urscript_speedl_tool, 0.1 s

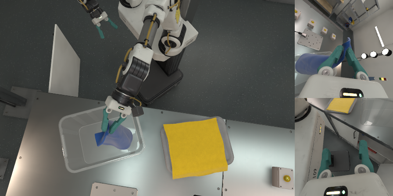R -181 969 609, 54 56 -63, -75 -3 -66, 72. L -107 641 76, -43 33 -84, -82 -54 21, 4. Camera 1296, 2 97 26, 100 -2 0

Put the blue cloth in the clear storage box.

speedl(in_tool([0.000, 0.000, 0.000, 0.00, 0.00, 0.00]), a=5) # right
rq_move(0) # right
speedl(in_tool([-0.085, 0.095, 0.011, -0.14, -0.21, 0.07]), a=5) # left
rq_move(255) # left
